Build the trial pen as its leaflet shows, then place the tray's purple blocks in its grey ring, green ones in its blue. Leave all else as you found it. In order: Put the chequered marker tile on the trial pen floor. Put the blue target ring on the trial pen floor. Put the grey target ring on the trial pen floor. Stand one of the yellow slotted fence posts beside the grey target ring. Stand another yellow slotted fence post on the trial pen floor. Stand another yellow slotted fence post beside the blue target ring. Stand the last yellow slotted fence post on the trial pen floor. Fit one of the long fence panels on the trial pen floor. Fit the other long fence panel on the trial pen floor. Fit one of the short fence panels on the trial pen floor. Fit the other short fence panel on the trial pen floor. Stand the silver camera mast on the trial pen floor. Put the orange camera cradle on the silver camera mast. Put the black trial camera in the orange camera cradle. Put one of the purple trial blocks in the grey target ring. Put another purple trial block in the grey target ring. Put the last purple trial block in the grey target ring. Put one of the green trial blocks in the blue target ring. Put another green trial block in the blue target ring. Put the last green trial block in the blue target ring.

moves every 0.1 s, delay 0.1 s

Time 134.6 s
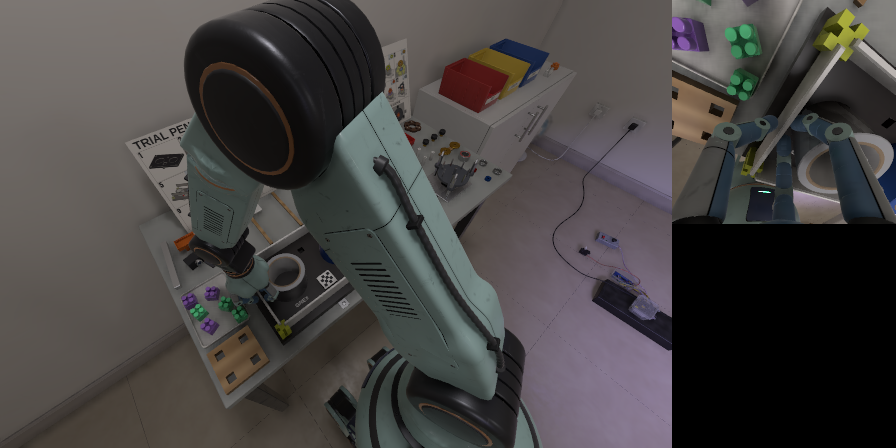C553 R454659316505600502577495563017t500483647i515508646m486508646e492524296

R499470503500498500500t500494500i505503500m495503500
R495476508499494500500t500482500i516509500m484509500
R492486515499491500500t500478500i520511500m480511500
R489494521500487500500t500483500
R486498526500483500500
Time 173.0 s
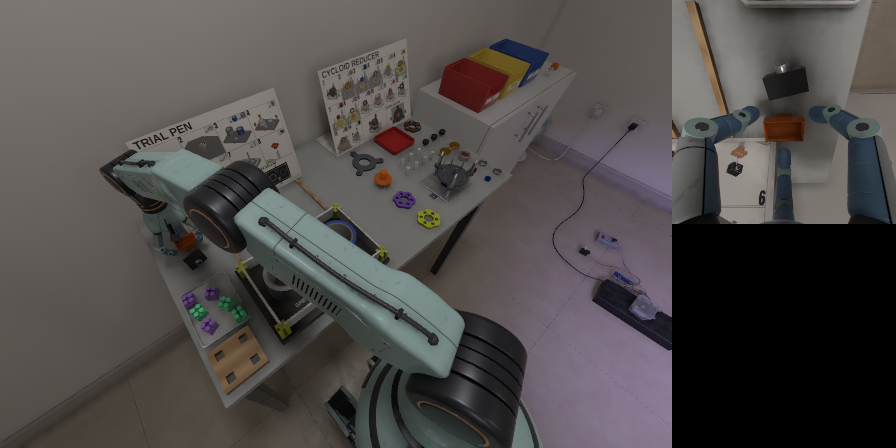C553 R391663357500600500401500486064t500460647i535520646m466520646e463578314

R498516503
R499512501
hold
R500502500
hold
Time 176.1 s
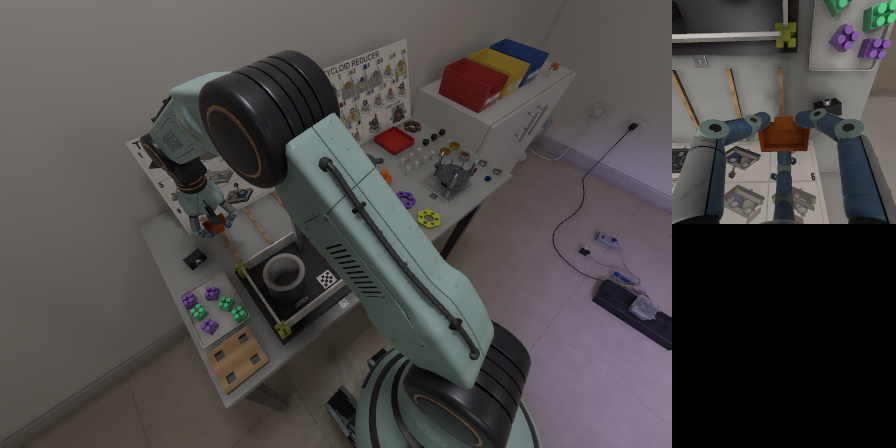C553 R425642355498600501401498486039t500474645i522510645m472517647e484539310

R548474497500500499500
R549474497
R549474497500501500500
R549474497
R548474497i492500498
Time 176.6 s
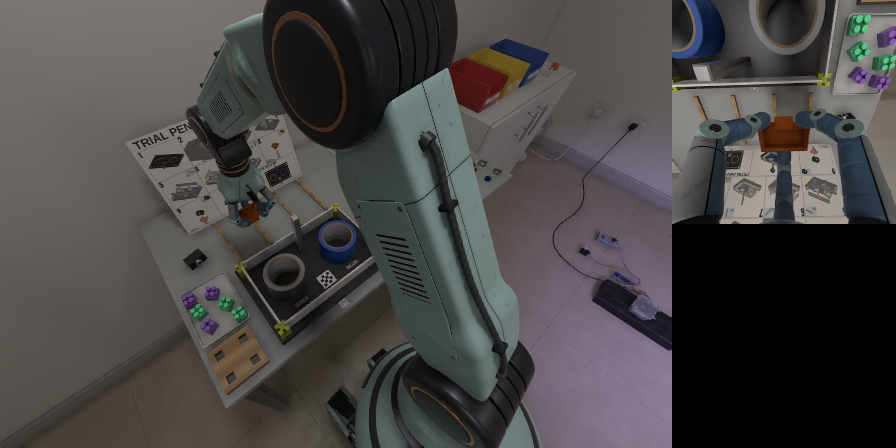C553 R454627353497600502401497487039t500474645i522510645m472517647e507518300

R546475497500501499500
R541479497
R532490498
R523502499m512491496
R512510500
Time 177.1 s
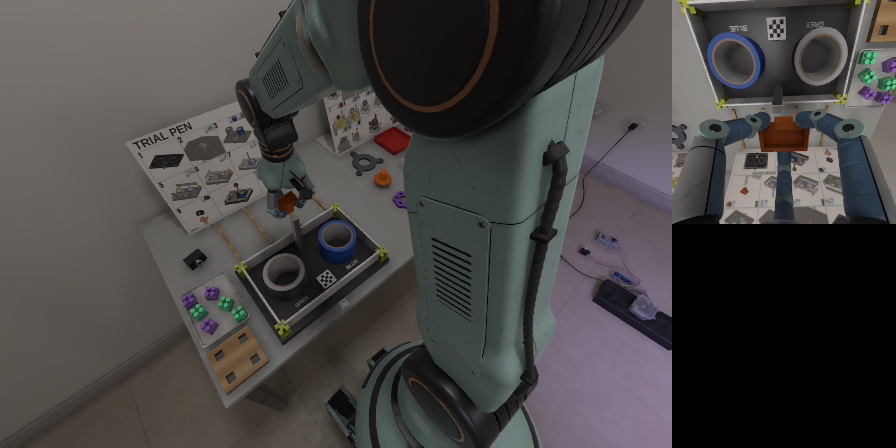C553 R474620352497600502401497488039t500474645i522511645m472516647e519511292

R505513500
R501509501
hold
R500500500
hold
hold
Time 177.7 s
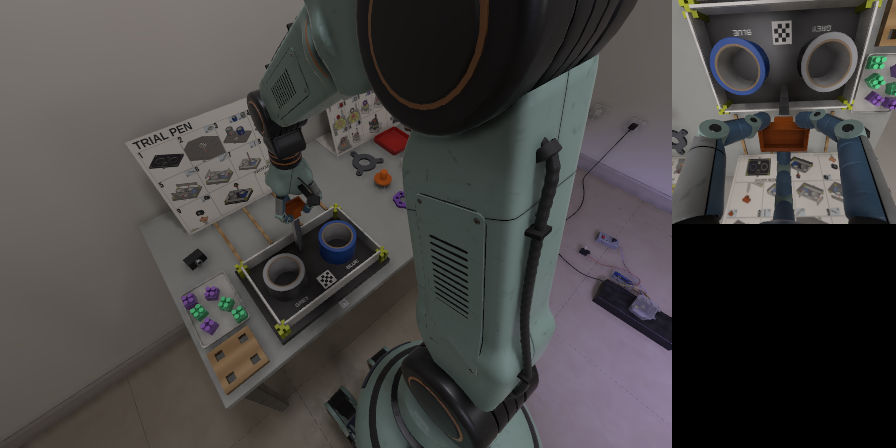C553 R475623352498600502401498488039t500474645i522511645m471516647e518512293

R500501499
R500503499501499501500
R500503499
R500502499501499501500
R500502500
R500503500
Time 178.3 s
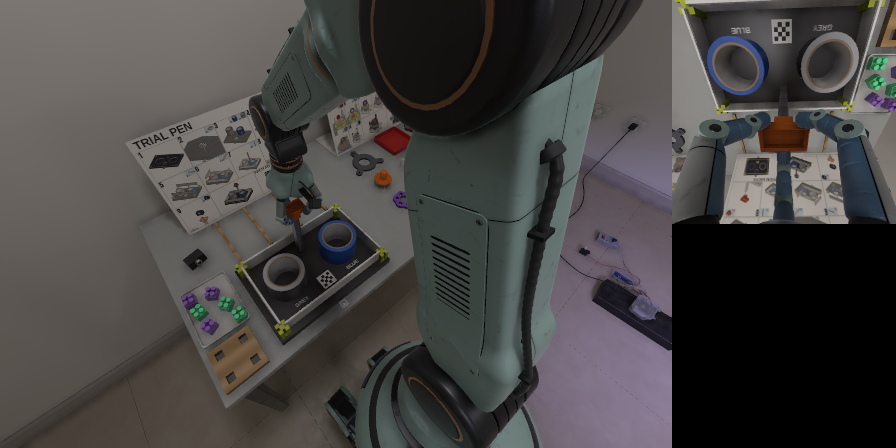C553 R475625351496600504401497486039t500474645i522511645m471516647e518512293

R500503500
R500503500
R500504500
R500504500
hold
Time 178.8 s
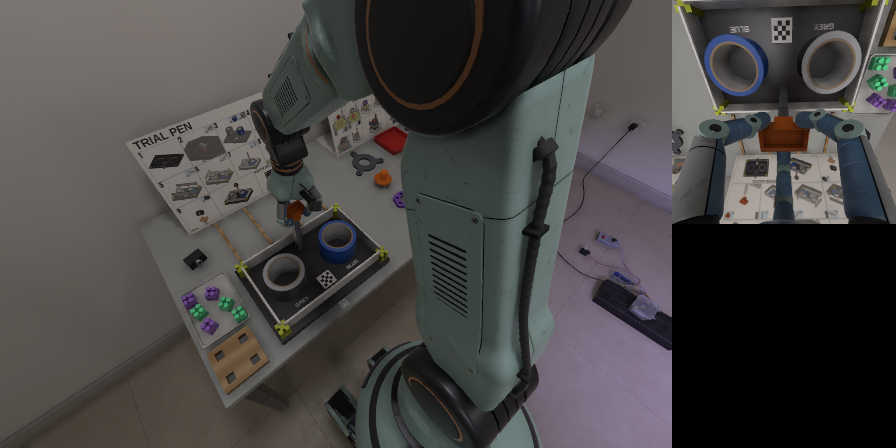C553 R475627351497600504401497486039t500474645i522511645m471516647e518512294

hold
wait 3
R500504500
R500507500
R500509500
R500508500
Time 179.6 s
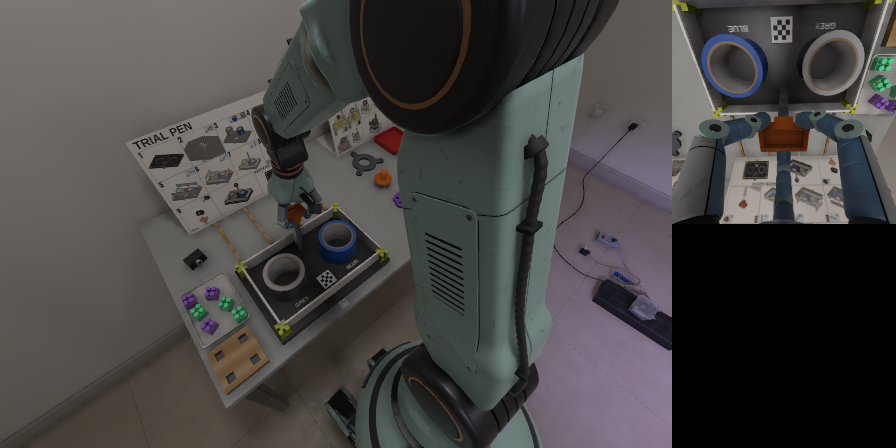C553 R475629351497600504401497486039t500474645i522511645m471516647e517513295

R500505500i492501498
Rt500504499i494500499m509493497
Rt500501499i498500499m503498499
Rt500499500i501500500m499501500
Rt500497500i503501500m498502500
Rt500495500i505503500m496502500
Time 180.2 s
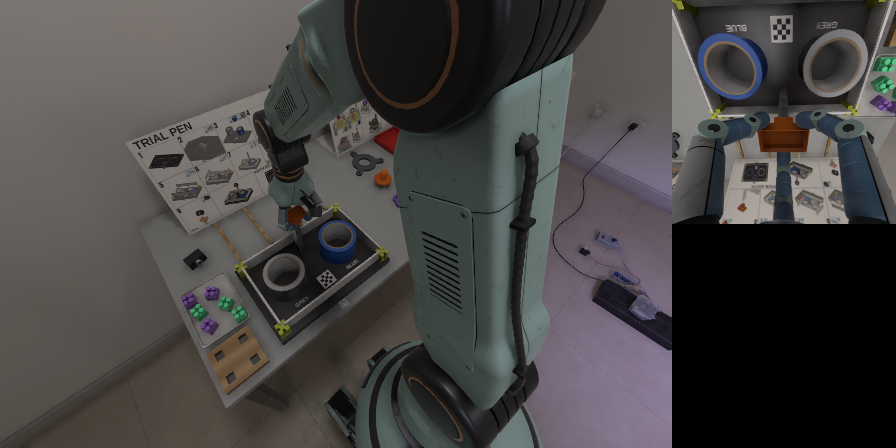C553 R475631351496600504401497486043t500472645i523511645m469517647e516513295

Rt500488501i511508501m493504500
Rt500490501m495503500
Rt500494501m499501500
Ri503502501m502499500
Ri501501501
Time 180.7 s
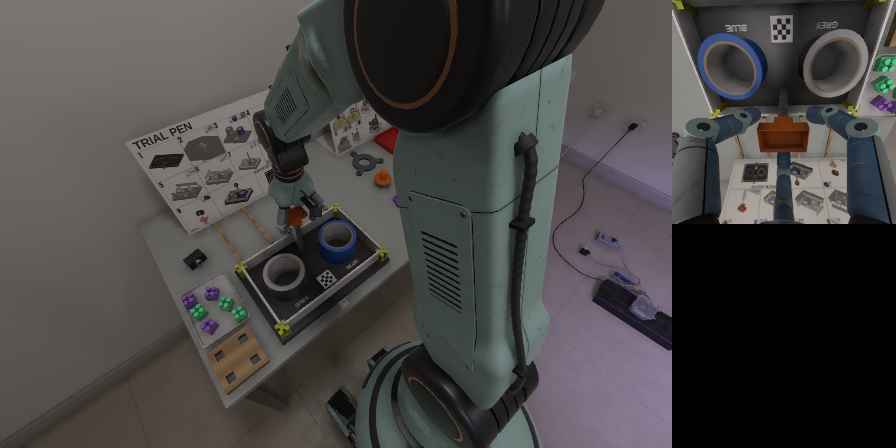C553 R475631351497600504401497486062t500461647i534519646m466520647e516513295

hold
hold
R500492500
R499484500
R493478499500499499500
R484477499500498499500t500501500i499500500m502499500
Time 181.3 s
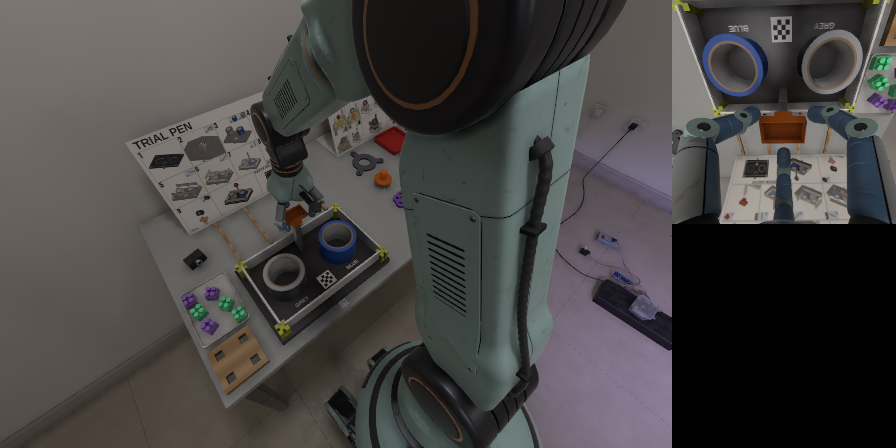C553 R474625351497600504401497486061t500461647i534519647m466519647e517512293

R469485498500497500500t500504499i494497499m506497498
R456495496499496500500t500501500i499500500m501500500
R449499496499495499500
R447500496499495499500i501501500
R447501496499495500500m499500500
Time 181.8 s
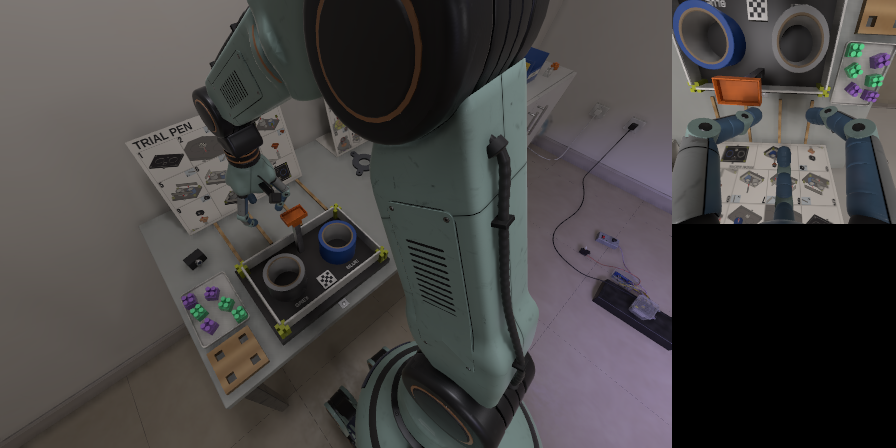C553 R454620350498600503402499479058t500463647i532519646m468519647e511515295

R447502496499495500500
R448507496499495500500
R450515496500495500500
R454525496500496501500
R459533496499496501500
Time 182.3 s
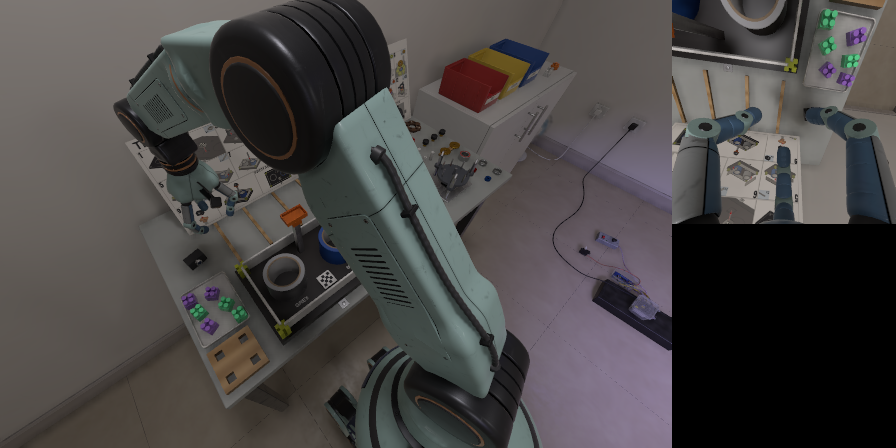C553 R424626347500600501405500470058t500463647i532519646m468518647e490529303

R464539497499496501500
R467542498500497501500
R469542498500497501500
R471542498500497500500
R477540498
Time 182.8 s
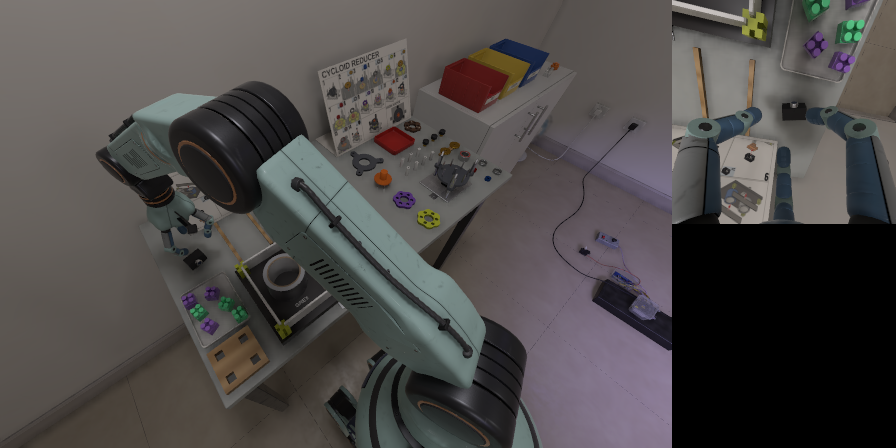C553 R405648346500600500407500464058t500463647i532519646m468518647e473549307

R485536499500499501500
R493527500
R497518500
R499508500
hold
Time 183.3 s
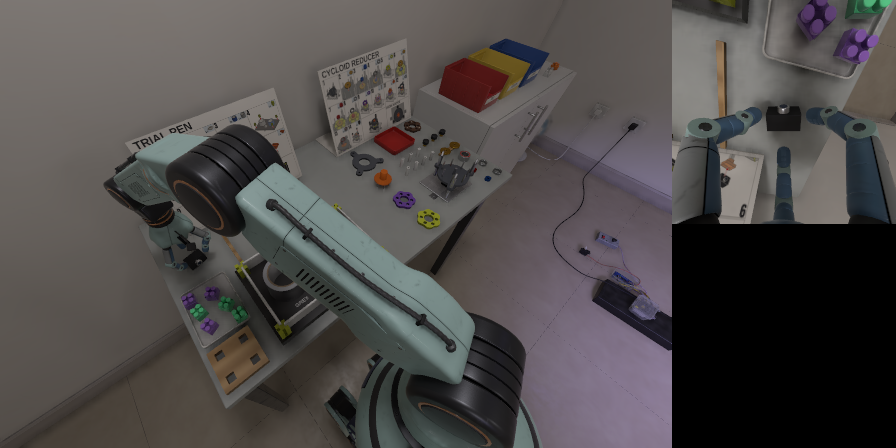C553 R401661345500600500407500463058t500463647i532519646m468518647e468558309

hold
hold
hold
R501510500
R502519500500499500500
R501522500
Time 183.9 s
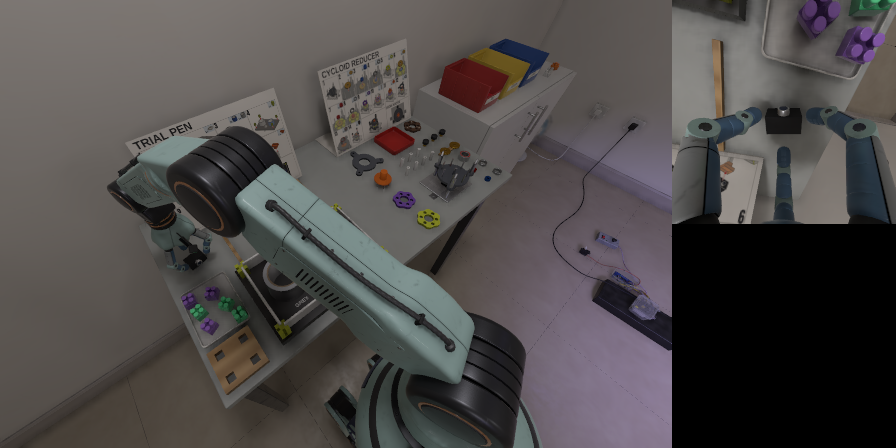C553 R401665345500600500407500462058t500463647i532519646m468518647e467560309

R500518501
R500511500
R500504500
hold
Rt500506500i496497500m505497500
Rt500512500i490494500m511494500
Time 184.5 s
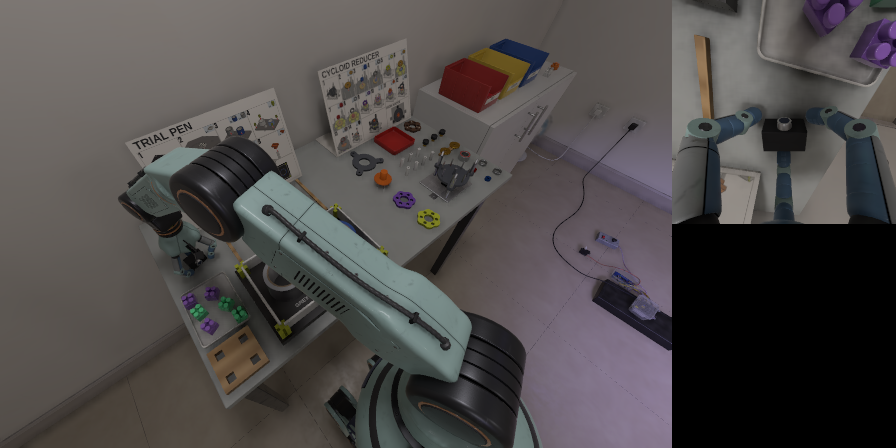C553 R401670345500600500407500462058t500463647i532519646m468518647e466563310

Rt500512500
Rt500511500i490494500m510494500
Rt500503499i497498499m504498498
Rt500505497i494497497m509495496
Rt500508496i490496495m513492493
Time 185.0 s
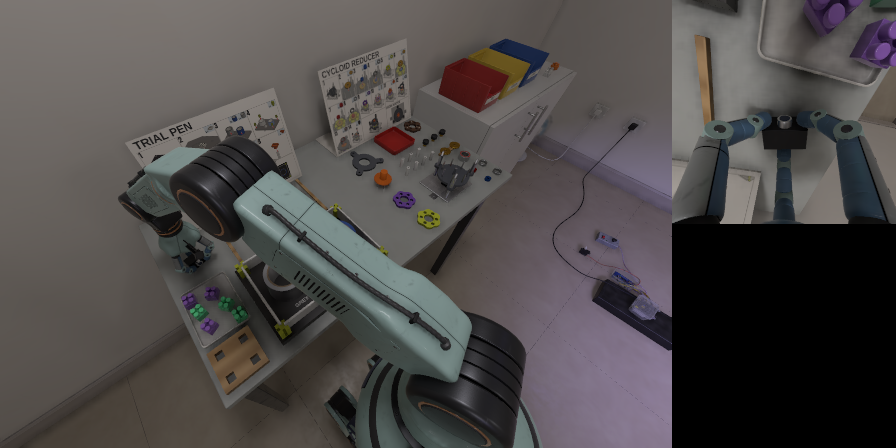C553 R401670345500600500407500462036t500475647i523512647m476514647e466563310

hold
Rt500509497i489497496m514491494
Ri490498497
Ri491499497m513491494
hold
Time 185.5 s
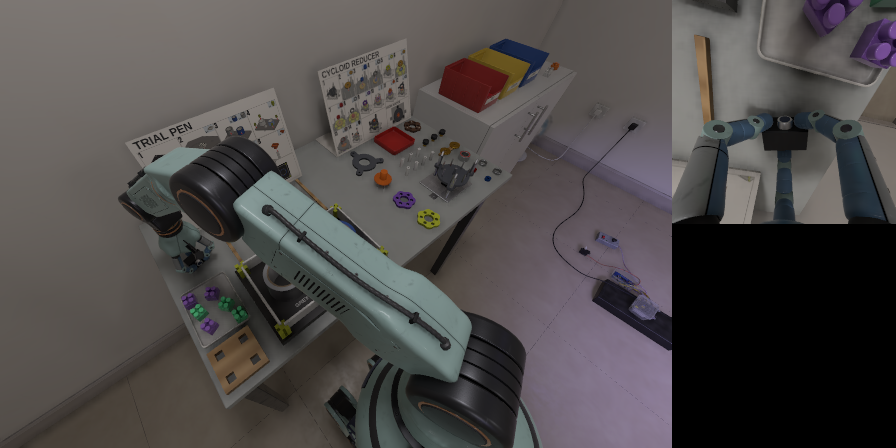C553 R401670345500600500407500462032t500477646i520510645m477514646e466563310

hold
R500492500i491500497m513490494
R501482500
R503472500
R507465500500501500500i491501497m513490494
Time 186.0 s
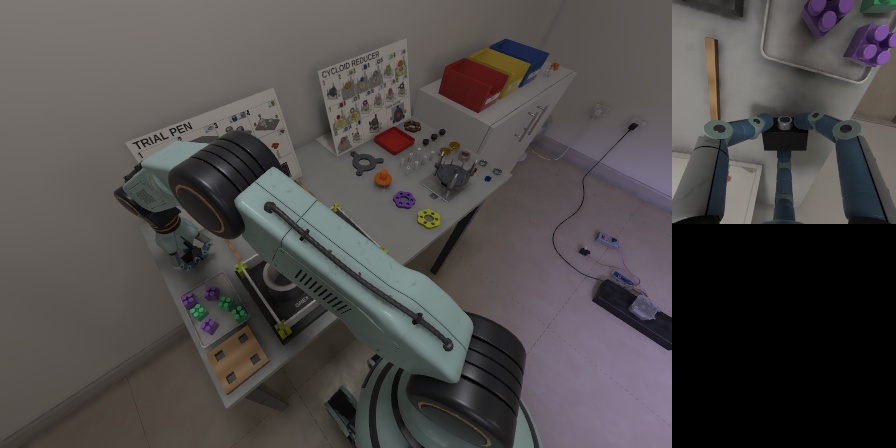C553 R401665345500600500407500462032t500477645i520510645m476514646e467560310

R520463502500502500500
R532465504500503500500
R541467504500504499500i492495497m514492495
R544470504500505499500
R546470504500505500500
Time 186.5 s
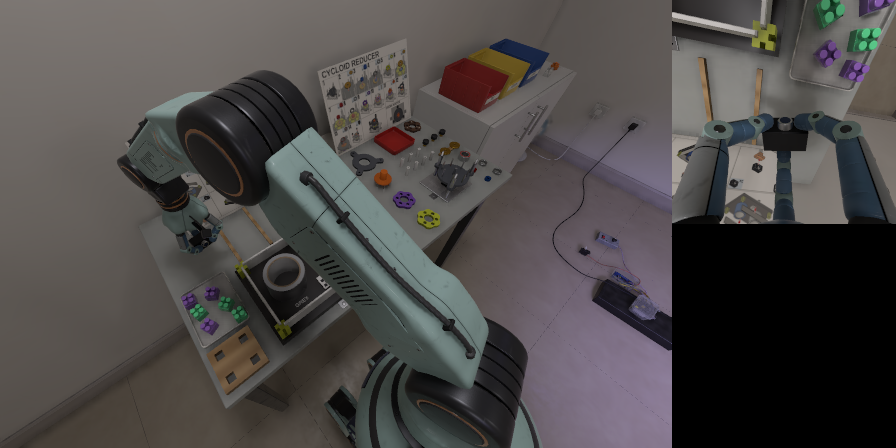C553 R419645347499600501405499468030t500479645i519508644m476514647e482538307

R546470504500504500500t500505498i491499497m515492494
R546470504499504499500
R546470504499505499500i492502498m514491494
R546470505500505499500
R546470505500504499500
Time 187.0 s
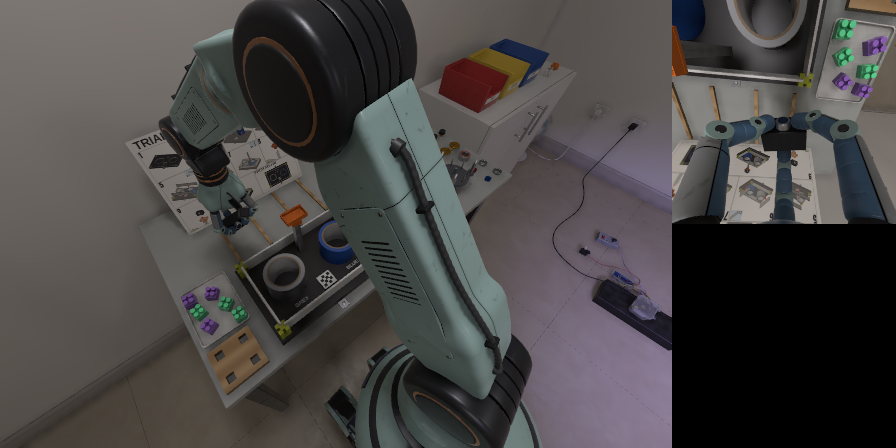C553 R442630349498600501403498476029t500480645i518507644m476514647e497524302

R546471504500504499500
R546471504500505499500i491502497
R544471505500505499500
R541474504500504499500
R533484503500503499500i491503498
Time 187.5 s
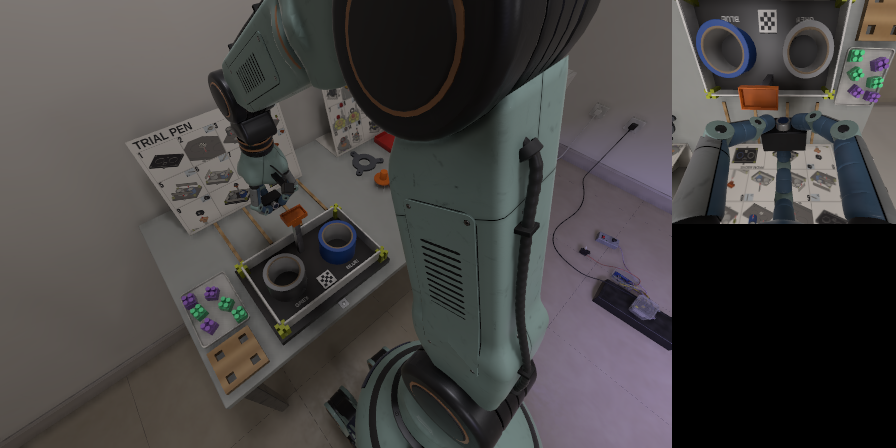C553 R468613351498600501401498484029t500480645i518508644m475514647e517511291

R525495502500502499500
R514510502
R506521501500501499500
R502522501
R500517501
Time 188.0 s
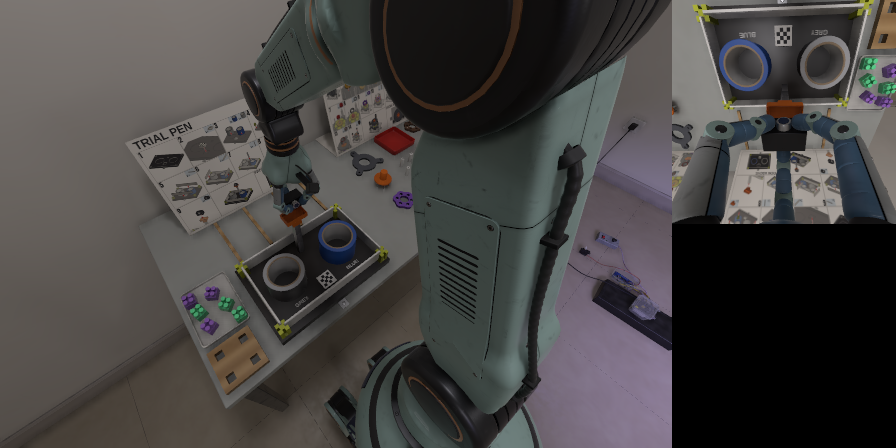C553 R475619352499600501401499487029t500480645i517509644m475514647e519511292

R500509500
hold
hold
hold
Rt500503499i491503497
hold
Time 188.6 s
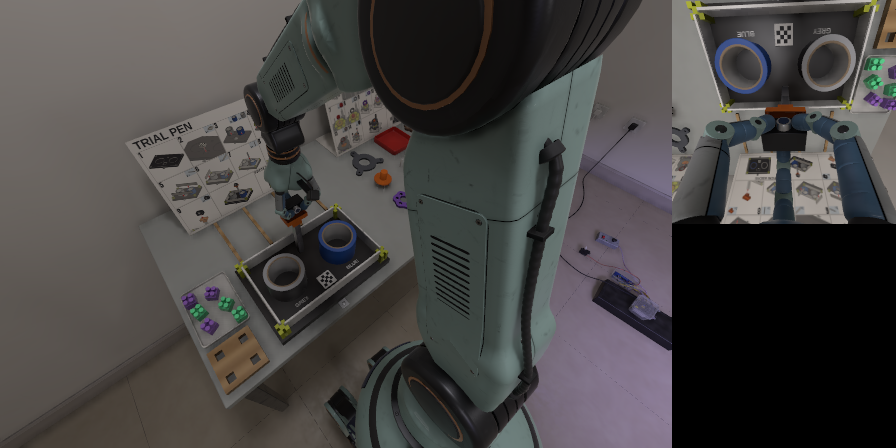C553 R475621352499600501401499487029t500480645i517509644m475514647e518512293

hold
R500502499500500501500
R500503498501500502500
R500503498501501502500
R500502499
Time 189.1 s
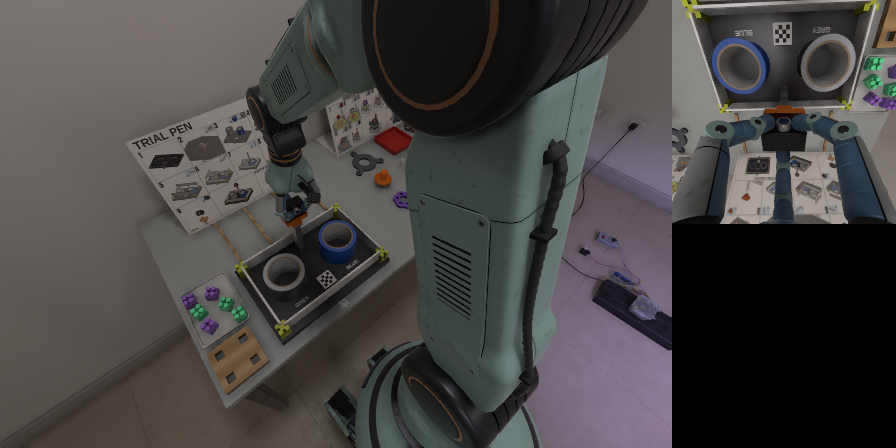C553 R475622352497600502401498487030t500480645i517509644m475513647e519512292

R500502499500500501500
R500503500t500505498i494497497m516492494
R500503500
R500503500
R500503500i493500498m514492494
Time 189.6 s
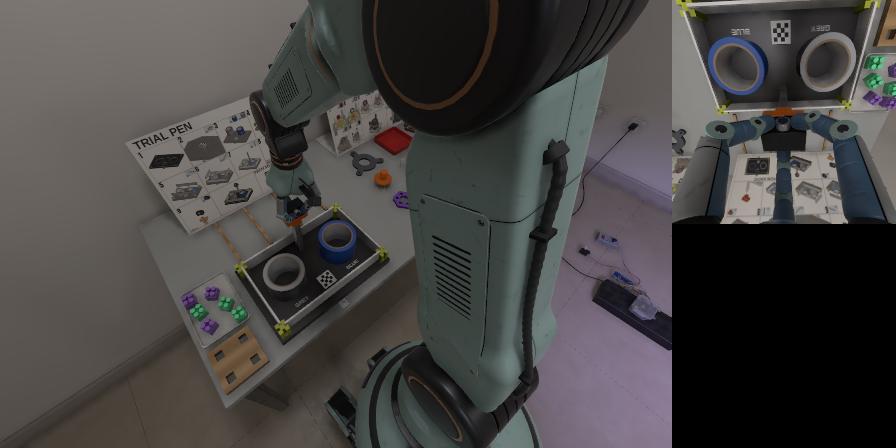C553 R475624351496600502401497488029t500480645i518507644m476514647e518512292

R500503500
hold
Ri492501497m514491494
hold
hold
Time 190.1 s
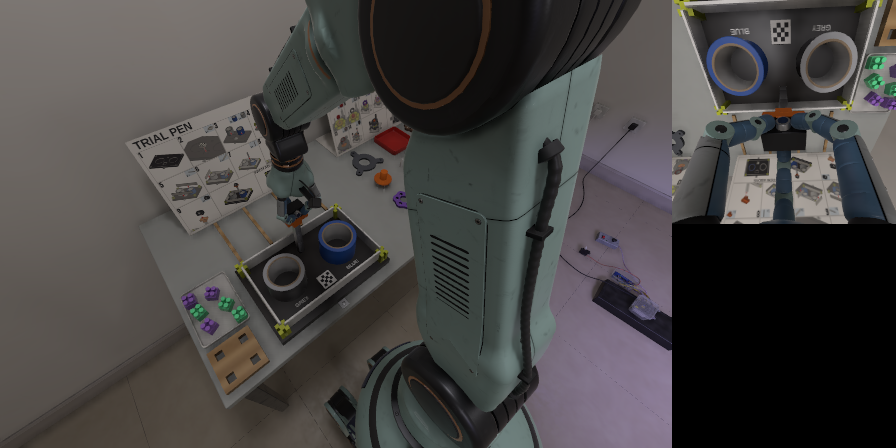C553 R475624351496600502401497488029t500480645i518507644m475514647e518512293

hold
R500502500i492502498m514491494
R500504500
R500503500
R500501500t500504499i494500498m510493496
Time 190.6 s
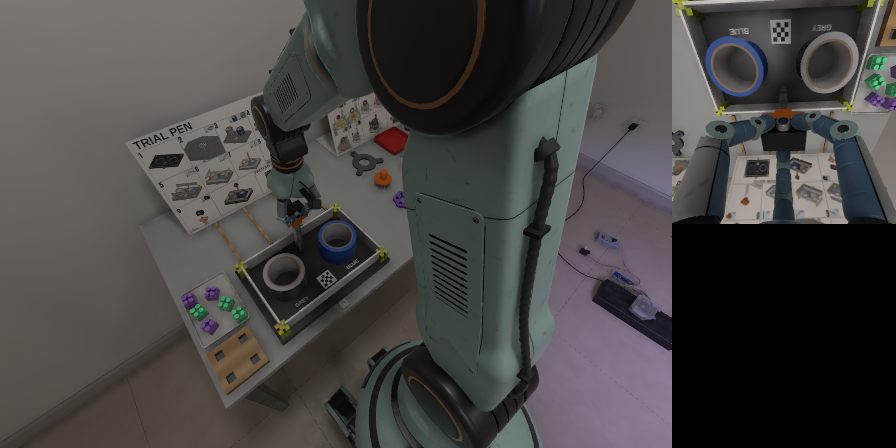C553 R475626351496600502401497488029t500480645i518508644m475513647e518512293

Rt500501500i498500500m504497499
Rt500499500i501500500m499501500
Rt500497500i503502500m498502500
Rt500495500i505503500m496502500
Rt500486501i512509501m492505499
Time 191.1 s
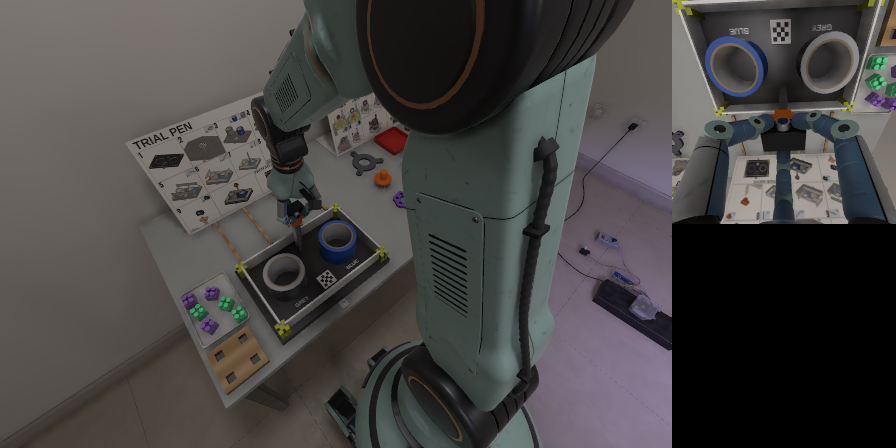C553 R475626351496600502401497488035t500477645i520509644m472515647e518512293

Rt500488501i510508502m495504499
Rm498502500
Rm501500500
Ri502502501
hold
Rt500499500
hold
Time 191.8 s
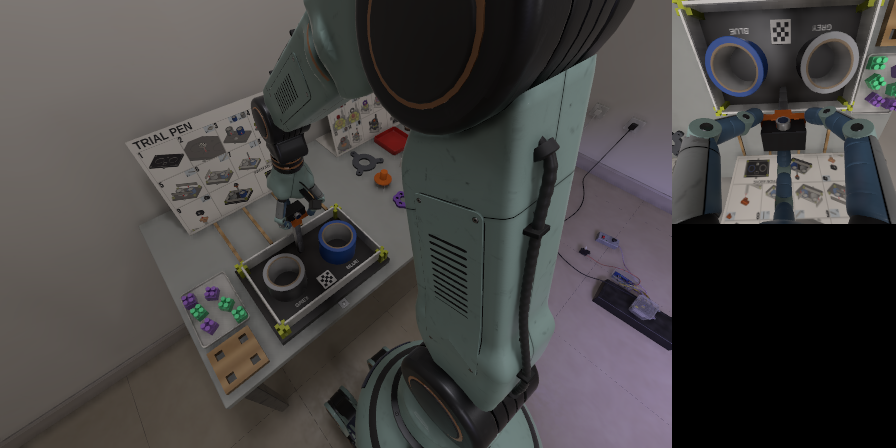C553 R475626351496600502401497488056t500464646i531518647m468518647e518512293

hold
R500492500
R499484499
R496480495500501500500
R490481490500503499500t500505501i495497500m505497500
R480490480500507499500t500510501
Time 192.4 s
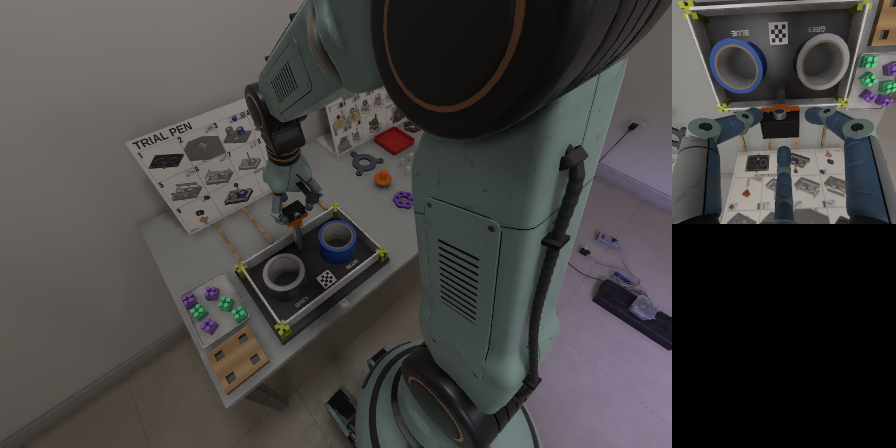C553 R473618349497600503401497490055t500465646i530517647m469518647e520510289

R471502471499509500500t500505500i495497500m505497500
R466507466499510500500t500505500i495497500m505497500
R464508464499511500500t500503499i497498499m503498499
R463506463499512500500t500507498i494496497m506496497
R463505462498512500500t500502499i497499499m503499499
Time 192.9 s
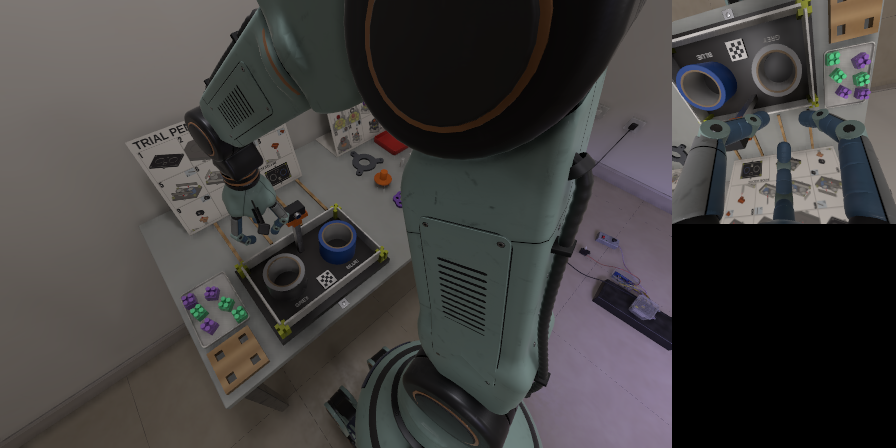C553 R455620331498600503400498510037t500474646i523513646m476513646e515511287

R463508463498512500500t500499501i500500501m501500501
R464514464499511500500
R467523467499510501500
R471531471499509501500
R474537474499508500500
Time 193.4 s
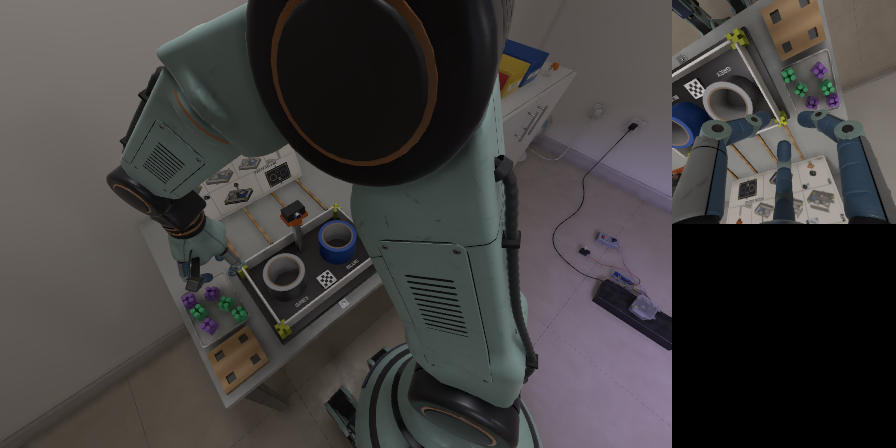C553 R437630313500600501404499529037t500473647i523513647m477513647e502516287

R476541476499507500500
R478543478499507501500
R479542479499507501500
R484538484499505501500
R489535489500503501500
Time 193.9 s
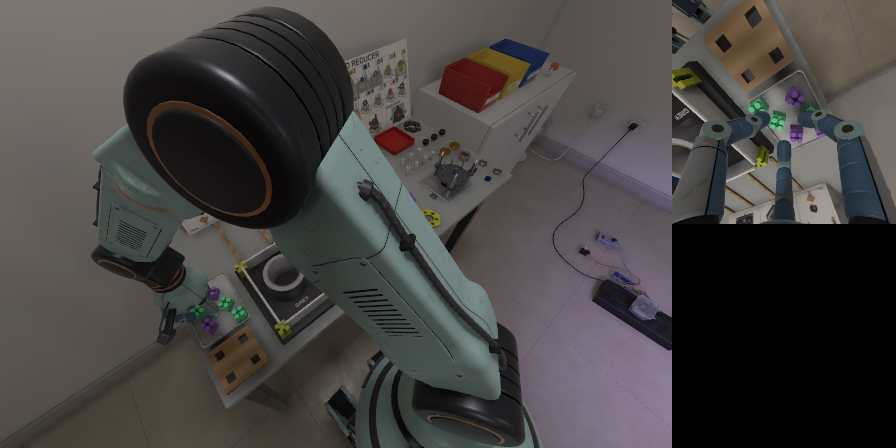C553 R426652301500600500409500541037t500473647i523513647m477513647e484527288

R495526495500502501500
R498517498
R500508500
R500503500
hold
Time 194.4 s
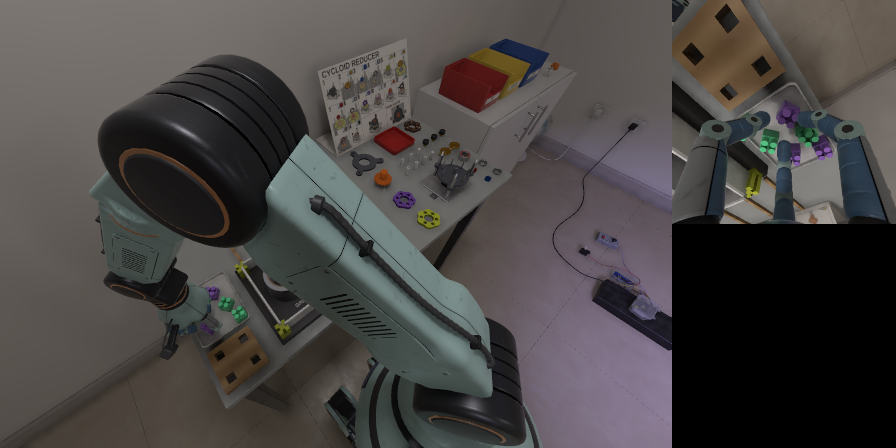C553 R424660300500600500410500543037t500473647i523513647m477513647e479531289

hold
hold
R500508500
R501517499500499500500
R500520499
R500517500
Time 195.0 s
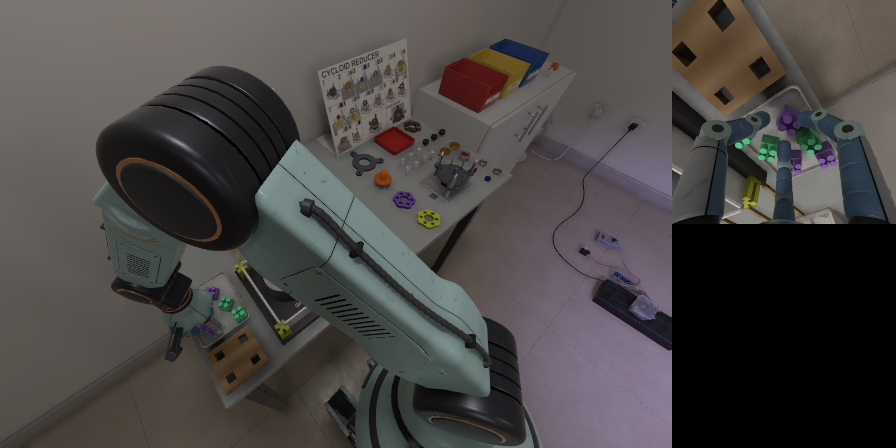C553 R424665299500600500409500542037t500473647i523513647m477513647e477533289

R500510500
hold
R500500500
Rt500507500i494497500m505497500
Rt500504499i498499499m502499499
Rt500506498i493496498m507496498
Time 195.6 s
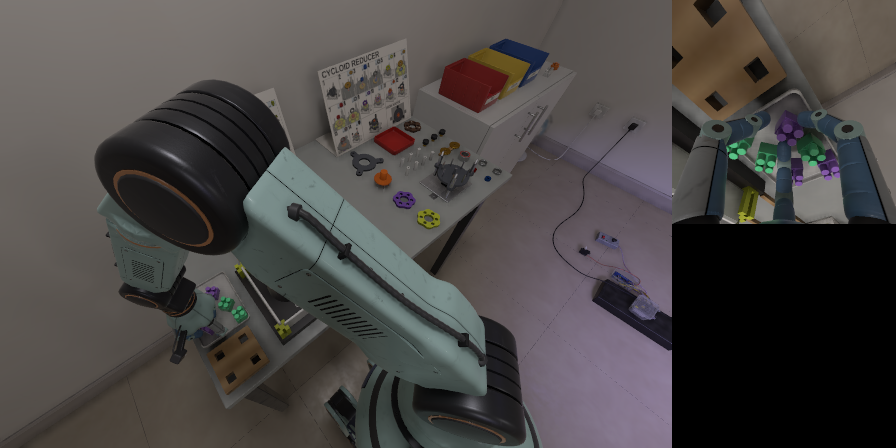C553 R424668299500600500409500542032t500477647i521512647m479512647e475536290

Rt500506500i495497500m505497500
Rt500504500i500501500m499500500
Rt500503501
Rt500500499i496499499m504499499
Rt500503498i492495497m509496497
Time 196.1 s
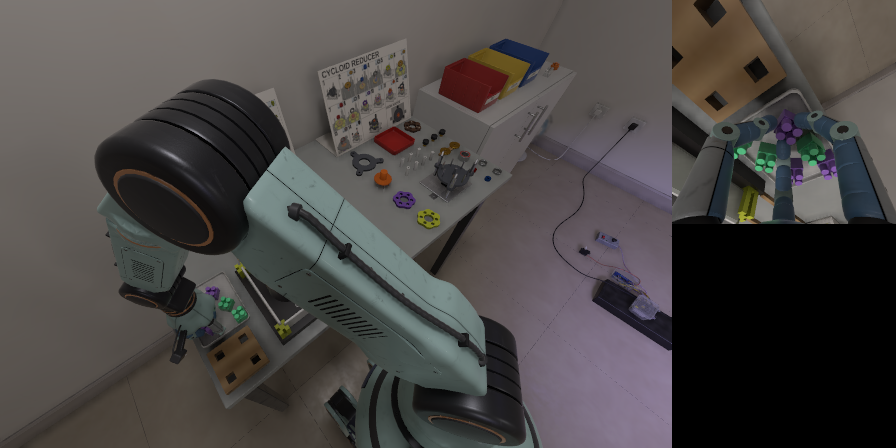C553 R424668299500600500409500542026t500483646i520511647m480511647e475536290

Rt500505497i489494496m511494496
hold
hold
hold
hold
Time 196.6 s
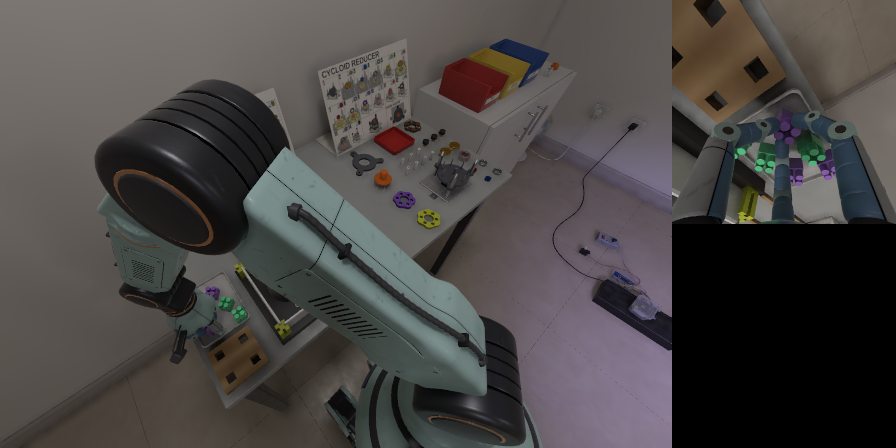C553 R424668299500600500409500542020t500486644i518508646m481508646e475536290

hold
R500492500
R501483501
R506472504
R511464508
R520461513499499500500
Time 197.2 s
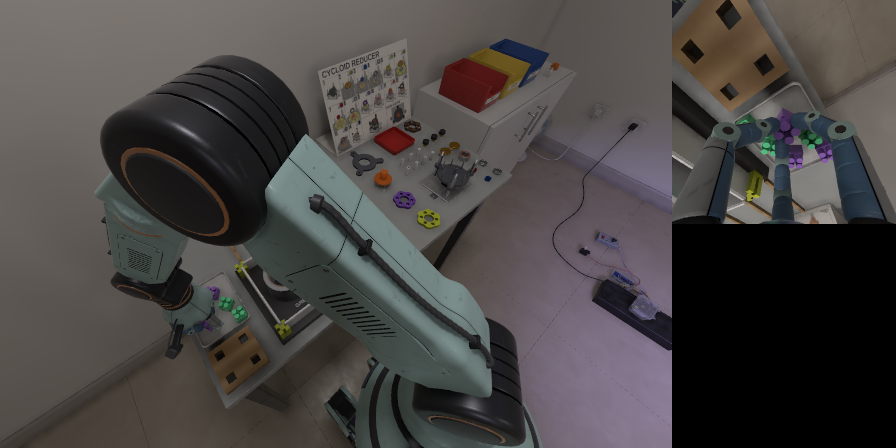C553 R427657301499600500409499542020t500486644i518508646m481508646e482529289

R528462519m510498497
R533467523500498500500
R537474526
R541485528500498499500m510498496
R544494529500498499500
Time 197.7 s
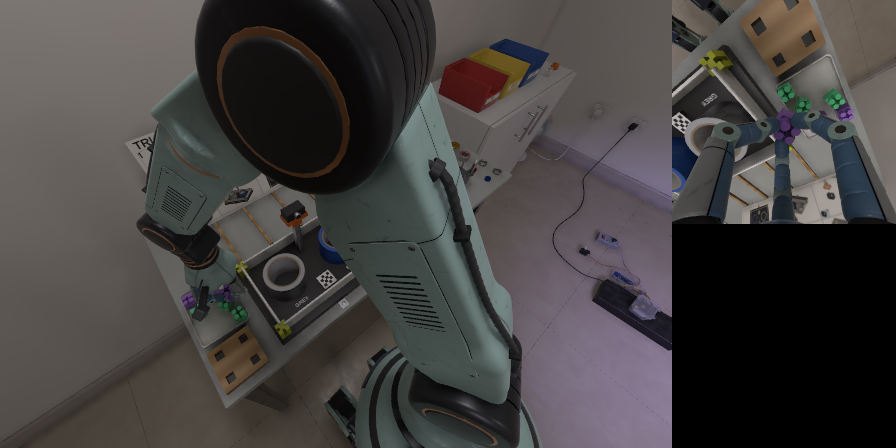C553 R445642314498600499408499539020t500486644i518508646m482508646e501517290

R545498530500498499500
R542501529500498500500
R535507525501498500500
R527513518
R515520510
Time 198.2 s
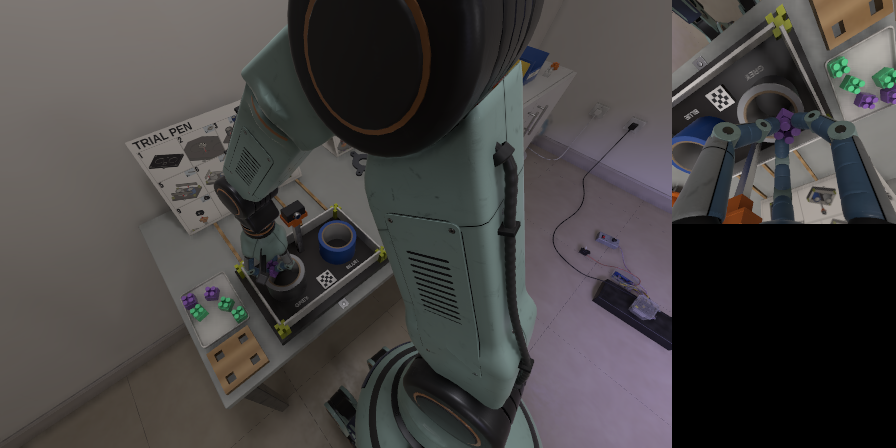C553 R465644327498600499407498536019t500486644i518508646m482508646e509515293

R506524505
R501522501t500501500
R500516500500499500500
R500508499m510499496
hold
